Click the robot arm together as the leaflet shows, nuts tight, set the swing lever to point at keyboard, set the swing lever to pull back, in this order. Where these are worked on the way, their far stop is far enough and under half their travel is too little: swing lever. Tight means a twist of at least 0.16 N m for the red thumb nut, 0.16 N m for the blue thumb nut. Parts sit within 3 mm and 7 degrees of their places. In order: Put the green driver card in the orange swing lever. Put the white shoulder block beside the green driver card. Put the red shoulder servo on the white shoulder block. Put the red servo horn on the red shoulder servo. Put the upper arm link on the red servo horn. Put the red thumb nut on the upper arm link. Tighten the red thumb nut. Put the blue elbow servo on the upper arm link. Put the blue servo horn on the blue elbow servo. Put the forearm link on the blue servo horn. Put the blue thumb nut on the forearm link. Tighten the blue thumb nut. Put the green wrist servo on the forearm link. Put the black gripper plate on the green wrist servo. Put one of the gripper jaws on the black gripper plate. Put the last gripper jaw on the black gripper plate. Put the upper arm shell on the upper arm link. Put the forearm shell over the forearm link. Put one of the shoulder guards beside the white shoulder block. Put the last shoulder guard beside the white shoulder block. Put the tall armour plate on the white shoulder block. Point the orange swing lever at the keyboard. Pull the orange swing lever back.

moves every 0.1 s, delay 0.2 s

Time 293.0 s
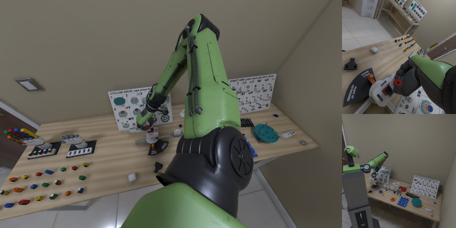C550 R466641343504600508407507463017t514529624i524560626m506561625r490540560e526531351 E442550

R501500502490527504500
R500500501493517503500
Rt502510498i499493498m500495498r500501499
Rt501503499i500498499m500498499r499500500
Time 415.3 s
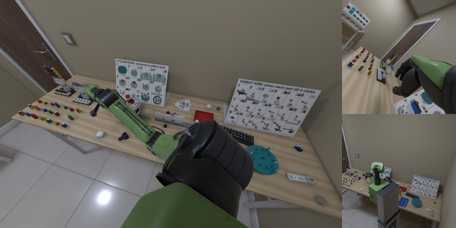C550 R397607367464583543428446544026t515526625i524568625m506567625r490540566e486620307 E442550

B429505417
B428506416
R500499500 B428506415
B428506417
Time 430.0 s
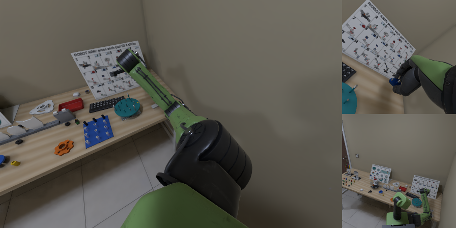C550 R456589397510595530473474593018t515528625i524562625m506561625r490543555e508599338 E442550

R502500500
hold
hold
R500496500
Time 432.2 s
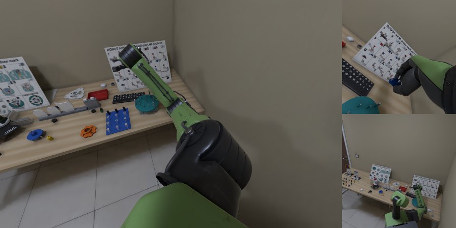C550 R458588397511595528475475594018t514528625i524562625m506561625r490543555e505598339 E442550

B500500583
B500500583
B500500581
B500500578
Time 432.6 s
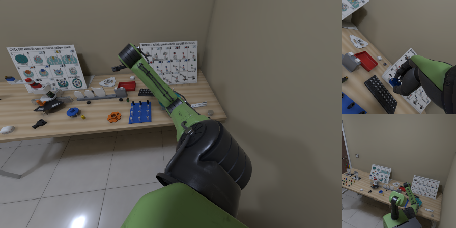C550 R458588397512595528475475594018t514528625i524562625m506561625r490543555e505598339 E442550

B500500574
B500500567
B500500559
B500500550
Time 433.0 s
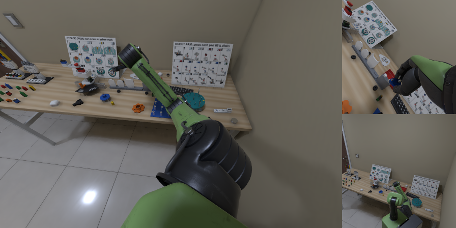C550 R458588397512595528475475594018t514528625i524562625m506561625r490543555e506598339 E442550

R500500500 B500500541
B500500530
R501500500t502513497i498492498m500494497 B500500519
B500500508
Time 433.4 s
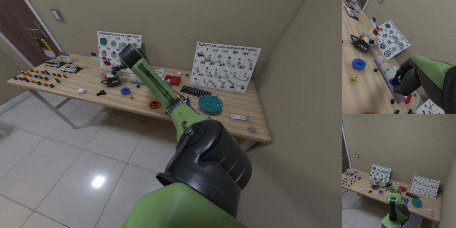C550 R458588397512595528475475594018t514528625i524562625m506561625r490543555e508598339 E442550

R501499500 B504500503
B512500504
B523500507
B532500511
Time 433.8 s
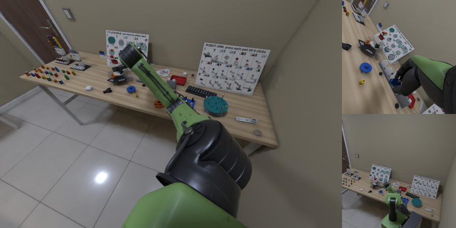C550 R458587397512595528476475594019t515528625i523561626m506561625r490543555e507598340 E442550

B540501514
B548501517
B555501519
B561501520
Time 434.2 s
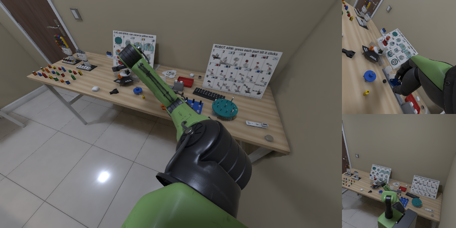C550 R458588397512595528476475594019t515528625i523561626m506561625r490543555e505598341 E442550

B566501523
B569502524
B571502526
B573502525
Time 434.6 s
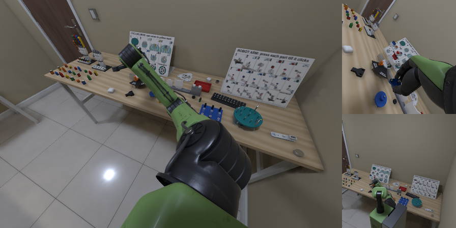C550 R458588397512595528476475594019t515528625i523561626m506561625r490543555e504598341 E442550

B573502524
B571502525
B568502523
B564501521
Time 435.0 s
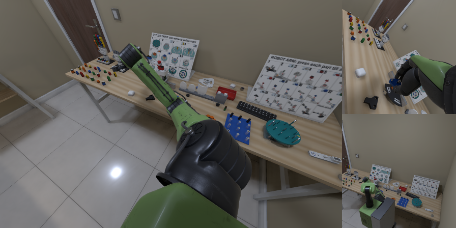C550 R458588397512595528476475594019t515528625i523561626m506561625r490543555e505598341 E442550

B559501520
B553501519
B546501517
B538501513
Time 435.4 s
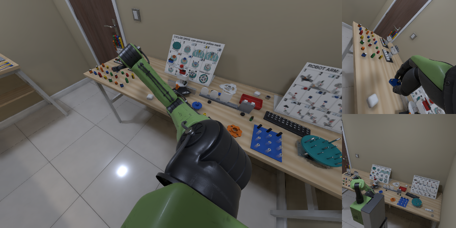C550 R458588397512595528476475594019t515528625i523561626m506561625r490543555e506598341 E442550

B529500509
B519500505
R502499499 B510500503
hold
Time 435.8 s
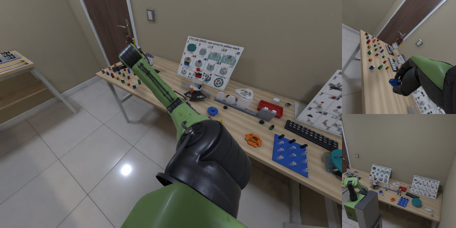C550 R459588397512595528476475594019t515528625i523561626m506561625r490543555e509598340 E442550

hold
Rm500496498
hold
hold
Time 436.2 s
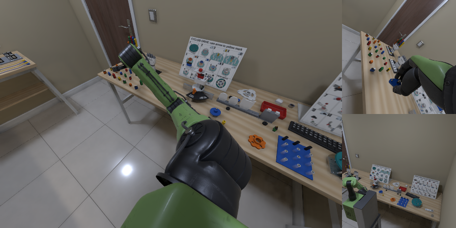C550 R458588397512595528476475594019t515528625i523561626m506561625r490543555e508598340 E442550

hold
hold
R510497513499506501500
R520493526498511502500
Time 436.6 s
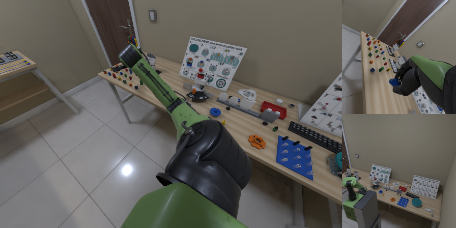C550 R458588397512595528476475594019t515528625i523561626m507561625r490543555e509598340 E442550

R529490535497515502500
R534490537497517503500
R539489536498518504500
R542489534498519504500
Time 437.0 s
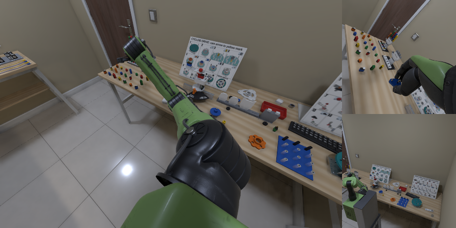C550 R469585410514597522496479598019t515528625i523562626m507561625r490543555e511590344 E442550

R544490531498519504500
R545491528497518504500
R546491524498518505500
R547492521498518505500
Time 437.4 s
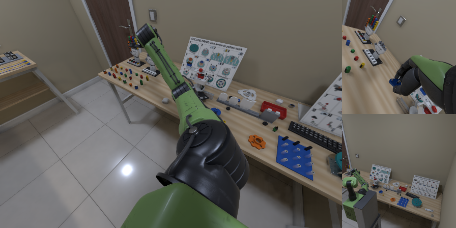C550 R487581423513598514523483596019t515528625i523562626m507562625r490543555e516581349 E442550

R548493518498518505500
R549494516497518505500
R549496513497518506500
R549497510498518506500
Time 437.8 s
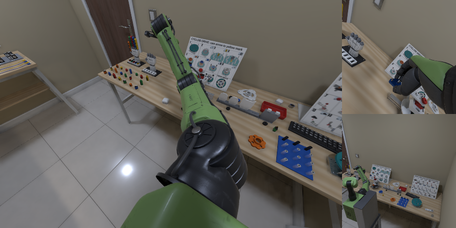C550 R506578431507599507548490587019t515528625i523562626m507562625r490543555e521572351 E442550

R546498506498516505500
R541501503498514505500
R528507501497510502500
R514512501497506500500
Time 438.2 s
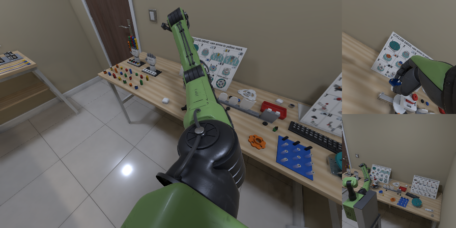C550 R525577434500600502568498574019t515528625i523562626m507562625r490543555e527565352 E442550

R504509501
hold
R500500499
hold
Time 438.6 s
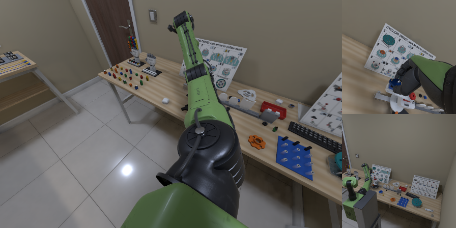C550 R529581435500600500571501570019t515528625i523562626m507562625r490543555e528565352 E442550

hold
hold
hold
R501499500
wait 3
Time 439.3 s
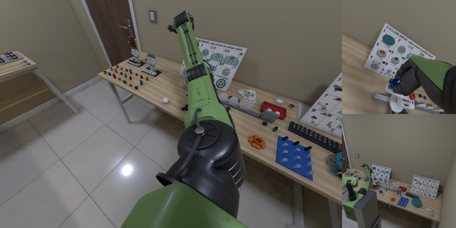C550 R529581435500600500571500570019t515528625i523562626m507562625r490543555e528565352 E442550

R500492499502500501500
R500486499503501502500
R501489499
R500496499t501514496m500496499
hold
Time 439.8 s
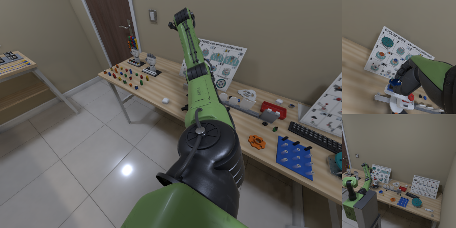C550 R529577435498600502572500569019t515528625i523562626m507562625r490543555e529564352 E442550

hold
hold
R500500499
R500505499e500506500
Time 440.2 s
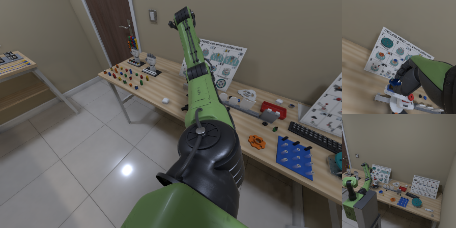C550 R529577435498600502572500569019t514529625i523562626m507562625r490543555e529564352 E442550

R500512500e500513500
R500518500e500518500
R500516500e500517500
R500509499e500511500
hold
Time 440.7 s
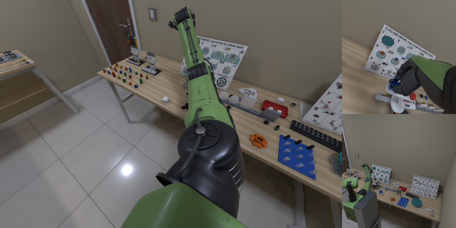C550 R529578435498600502572500569019t514529625i523562626m507562625r490543555e529565352 E442550

hold
hold
hold
hold
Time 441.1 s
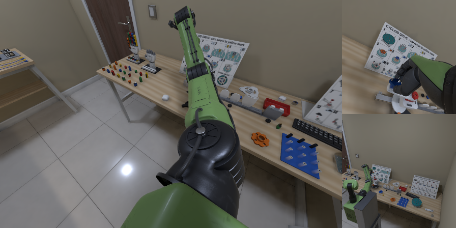C550 R529577435498600502572500569019t514529625i523562626m507562625r490543555e529564352 E442550

R500500499500501500500
hold
Rt502512497i499491497m500495498
hold
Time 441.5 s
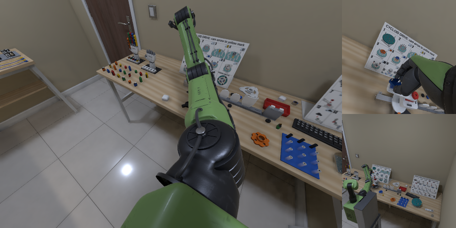C550 R529577435498600502573500569019t514529625i523562626m507562625r490543555e529564352 E442550

hold
R500501500
R500504500e500505500
R500507500e500508500
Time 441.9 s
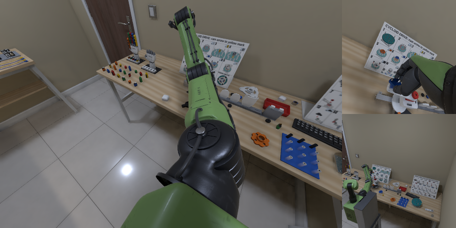C550 R529577435498600502573500569019t515529625i524562626m507562625r490543555e529564352 E442550

R500506500e500508500
Re500504500
R500503500
hold
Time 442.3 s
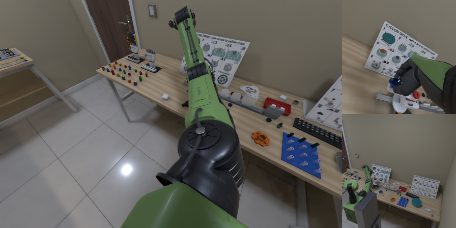C550 R529577435498600503572499569018t515528625i524562626m507562625r490543555e529564353 E442550

hold
R500502500
R500500500
R500497500e499496500
R500497501
R500498500500500500500
hold
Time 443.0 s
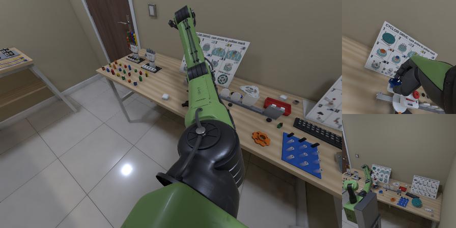C550 R529577434498600502573500569018t515528625i524562626m507562625r490543555e529563352 E442550

hold
R500499500
Rt503513497
R500497499
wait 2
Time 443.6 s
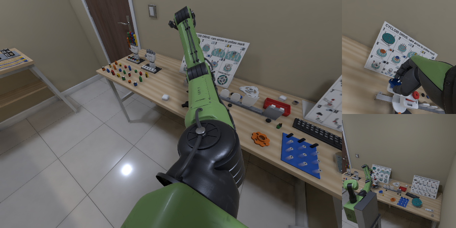C550 R529577435498600502573500569019t515528625i524562626m507562625r490543555e529564352 E442550

hold
Rt502510498i498493498m499496499
Rt501504499i499497499m500498499
Rt500499500i500501500m500501500
Rt500498500i500502500m501502500
Rt500497500i500503500m500503500
Rt500496500i500504500m500504500
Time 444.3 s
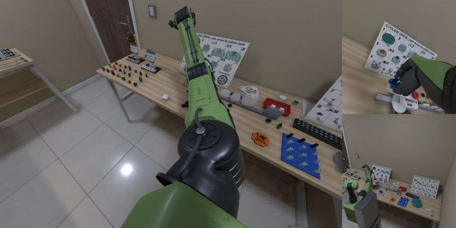C550 R529577435498600503572500569022t515527625i524563626m507563626r490543555e529564352 E442550

Rt500495500i500507500m500507500r500498504
Rt500497500r500499505
Rm499503500r500499506
Rt500500499r500499506
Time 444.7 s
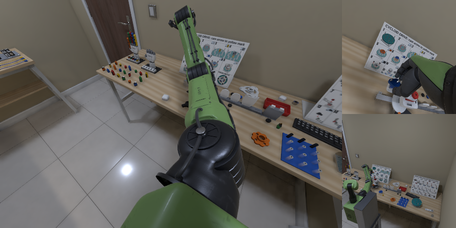C550 R529577434498600503572500569032t515522625i524569626m507569626r490542558e529564352 E442550

hold
Rt500501500r500499503
R499499500
R500493500501500501500
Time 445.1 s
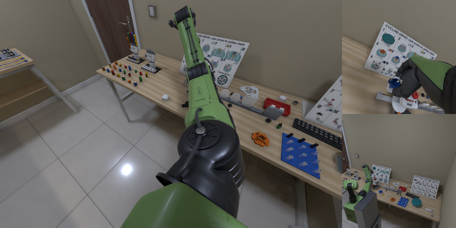C550 R529577434498600503572500569034t515522624i524571626m506571626r490541564e529564352 E442550

R500485500502500502500r500500501
R501475499504500504500
R500469499505500505500
R501465499506499506500
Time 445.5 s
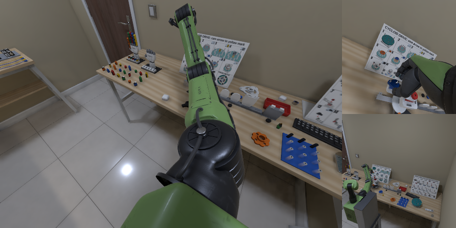C550 R529573435496600505572500569033t515523625i524571626m506571626r490540566e529562353 E442550

R501467499507499506500
R501479498
R500492499
hold
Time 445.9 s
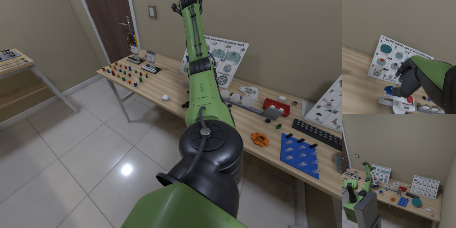C550 R529559435487598514572500570033t515523625i524571626m506571626r490540566e530557353 E442550

hold
hold
hold
R500498500
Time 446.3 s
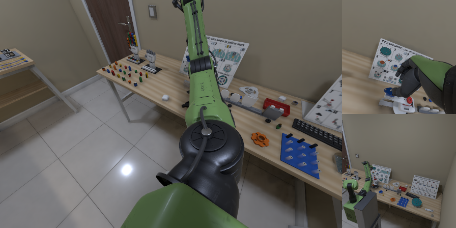C550 R529559435487598514572500570033t515523625i524571626m506571626r490540566e530557353 E442550

R500494500e500495500
R500487499e500488500
R500480499e500481500
R500474500e500477500
R500469500e500475500
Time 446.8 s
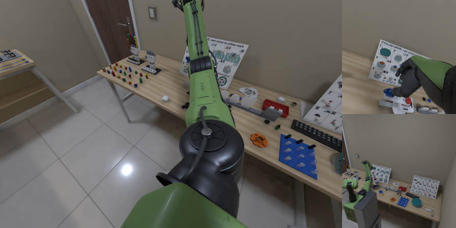C550 R529559434487598514572500570033t515523625i524571626m506571626r490540566e530557353 E442550

R500471500e500475500
R499475501e500477500
R499476501e500477500
R499475501e500477500
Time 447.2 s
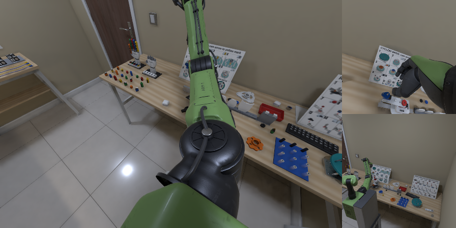C550 R530558434487598514571499570033t515523625i524571626m506571626r490540566e530557353 E442550

R500475501e500477500
R500475501e500477500
R499476501e500477500
R499477501e500477500
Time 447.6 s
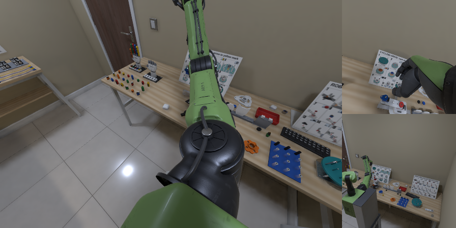C550 R530558434487598515571499570033t515523625i524571626m506571626r490540566e530557353 E442550

R499480501e500478500
R500486500e500483500
R500493500
hold
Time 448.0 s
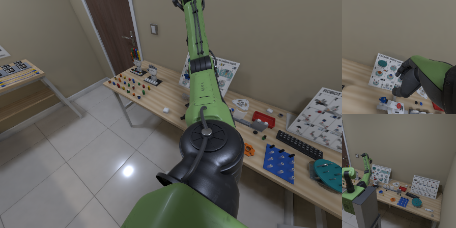C550 R530559435487598514572499570033t515523625i524571626m506571626r490540566e530557353 E442550

hold
B498500497
B489500489
B477500476
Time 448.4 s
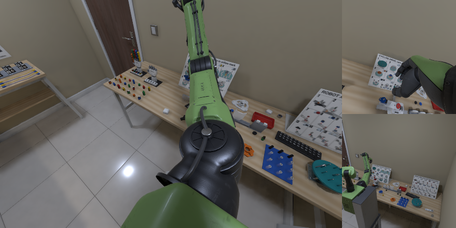C550 R530559434487598514572500570033t515523625i524571626m506571626r490540566e530557353 E442550

R505498498 B464501463
R508497497 B453502450
B443503441
B437504436
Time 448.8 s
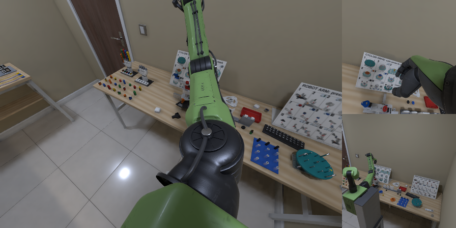C550 R530559434488598514572499570033t515523625i524571626m506571626r490540566e531557352 E442550

R501498498 B434504433
B434504434
B437504437
B443503442
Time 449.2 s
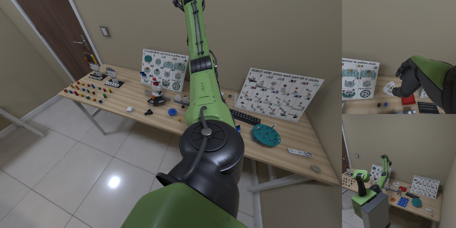C550 R530559434487598514572500570033t515523625i524571626m506571626r490540566e530557353 E442550

B450503450
R496500500 B461502461
R495500500 B473501473
B487501488
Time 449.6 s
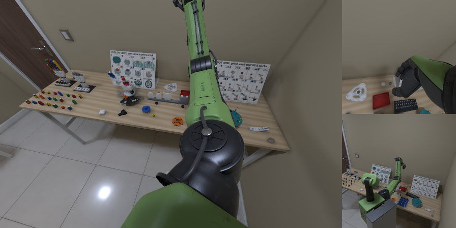C550 R530559435487598514572500570033t515523625i524571626m506571626r490540566e529557353 E442550

R492501502 B496501492
B500501484
R499501501 B501501469
R506499499500501500500 B501501453
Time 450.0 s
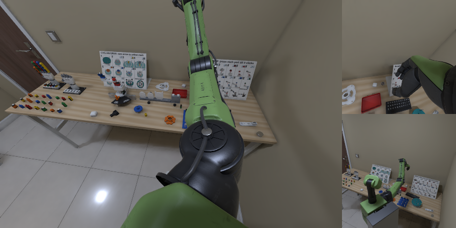C550 R529559435487598514571499570033t515523625i524571626m506571626r490540566e531557353 E442550

B500501441
R502499499 B500501432
R500499499 B500501427
B500501424
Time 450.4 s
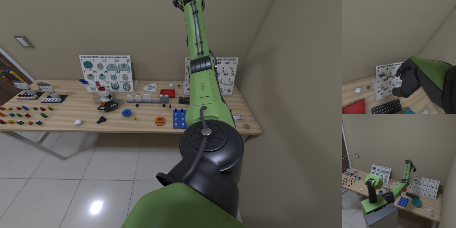C550 R530559434487598514572499569033t515523625i524571626m506571626r490540566e530557353 E442550

B500501423
B501501426
B501501432
B500501441
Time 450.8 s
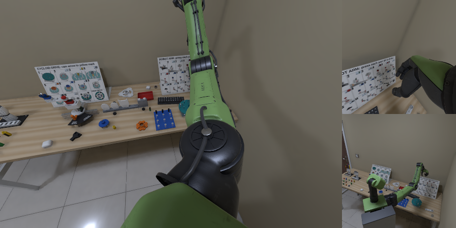C550 R530559434487598514572500569033t515523625i524571626m506571626r490540566e530557353 E442550

B500501452
B500501466
R498500500 B501501481
R496500500
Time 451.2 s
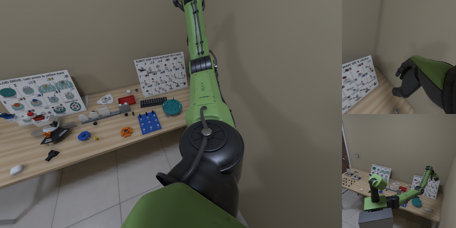C550 R530559434487598514572500569033t515523625i524571626m506571626r490540566e530557353 E442550

R495500500
hold
R501500499500500500500
hold
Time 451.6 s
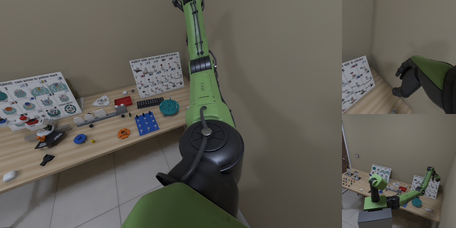C550 R529559434487598514572499569033t515523625i524571626m506571626r490540566e530557353 E442550

hold
R499499500
hold
hold
